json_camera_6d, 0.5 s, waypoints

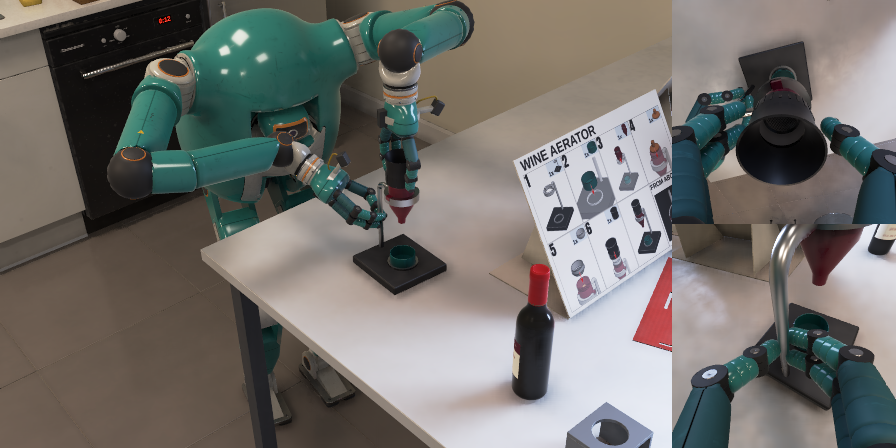R 82 -16 1662, 82 57 -5, -40 51 -76, 3, tips 0 -11 145, 12 10 146, -12 9 146. L 119 -94 1537, 5 84 54, 31 50 -81, 67, tips 0 43 145, 12 -42 147, -12 -42 146. Base. Camera 979, -6 -84 -54
{"right": {"position": [0.082, -0.016, 1.662], "rotation": [0.408, -0.642, -0.650, -0.401, 0.513, -0.759], "gripper": 0.003, "thumb": [0.000, -0.011, 0.145], "index": [0.012, 0.010, 0.146], "middle": [-0.012, 0.009, 0.146]}, "left": {"position": [0.119, -0.094, 1.537], "rotation": [0.950, -0.206, 0.233, 0.307, 0.497, -0.812], "gripper": 0.067, "thumb": [0.000, 0.043, 0.145], "index": [0.012, -0.042, 0.147], "middle": [-0.012, -0.042, 0.146]}, "base": [0.000, 0.000, 0.000]}

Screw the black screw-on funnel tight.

{"right": {"position": [0.082, -0.016, 1.662], "rotation": [0.406, -0.643, -0.650, -0.401, 0.513, -0.759], "gripper": 0.000, "thumb": [0.000, 0.001, 0.139], "index": [0.012, -0.001, 0.141], "middle": [-0.012, 0.002, 0.144]}, "left": {"position": [0.120, -0.094, 1.538], "rotation": [0.240, -0.537, 0.808, 0.969, 0.087, -0.231], "gripper": 0.067, "thumb": [0.000, 0.043, 0.145], "index": [0.012, -0.042, 0.147], "middle": [-0.012, -0.041, 0.146]}, "base": [0.000, 0.000, 0.000]}
